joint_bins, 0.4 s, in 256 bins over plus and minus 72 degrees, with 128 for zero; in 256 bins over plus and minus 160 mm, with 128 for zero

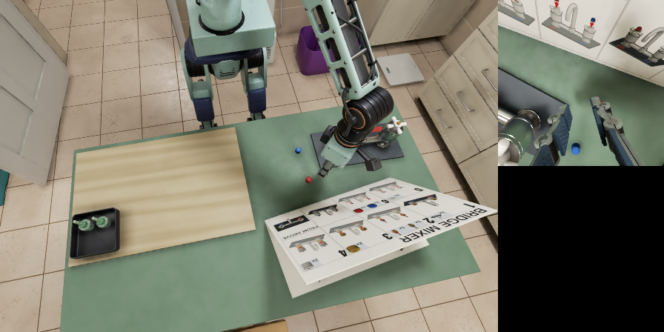R joints -16 46 8 83 -7 51 -17, 568 207 960, 0 0 -100, 67 -74 0, 32. Torso joints 431. Base. Camera 804 -71 1639, -39 8 -92, 20 98 1

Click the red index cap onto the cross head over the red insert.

133 130 127 133 128 121 124 59 128 128 128 128
